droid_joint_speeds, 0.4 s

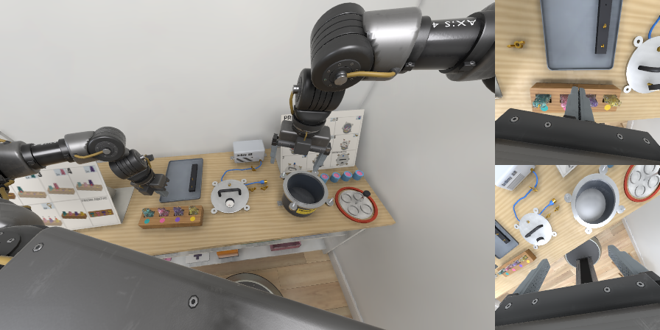R joints 115 6 -98 104 -79 23 -171, 455 -33 1135, 0 0 -100, 0 -100 0, 110. L joints 64 76 -82 122 -70 -16 141, 373 434 900, 11 -8 -99, 14 -98 10, 1. Torso joints 799. Base. Camera 124 20 1491, 62 16 -77, 25 -97 0

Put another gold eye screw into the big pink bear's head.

[0.00, 0.00, 0.00, 0.00, 0.00, 0.00, 0.01, 0.00, -0.07, 0.00, -0.07, 0.31, -0.23, -0.25, 0.27, 1.00, 0.000, 0.000, 0.000, 0.000]
